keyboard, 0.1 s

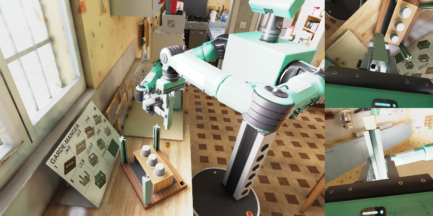R 44 515 721, 61 1 -80, 80 0 61, 29. L 47 462 717, 0 100 0, -79 0 -61, 26. Base. Camera 837, 2 56 83, 100 -4 0

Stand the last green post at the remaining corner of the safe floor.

R> z15 L> x24
